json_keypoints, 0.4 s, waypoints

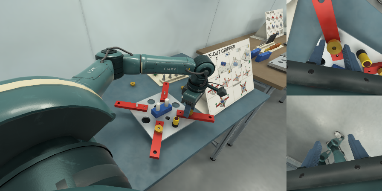R 309 -421 167, 0 0 -100, -68 -73 0, 60. L 499 256 90, 0 0 -100, -98 -18 0, 41. Base. Head 50 40. Camera 84 65 523, 49 59 -64, 76 -64 0
{"right": {"points": [308.9, -420.5, 287.0, 336.6, -391.3, 167.1, 282.1, -450.3, 167.0]}, "left": {"points": [499.6, 256.1, 210.3, 469.2, 250.8, 90.4, 529.0, 261.6, 90.2]}, "base": [0.0, 0.0, 0.000], "head": [0.871, 0.699]}

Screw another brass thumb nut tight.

{"right": {"points": [309.1, -420.5, 286.9, 336.7, -391.3, 167.0, 282.2, -450.3, 166.9]}, "left": {"points": [499.3, 255.6, 210.1, 484.8, 229.3, 90.1, 513.6, 282.8, 90.2]}, "base": [0.2, 0.0, 0.000]}
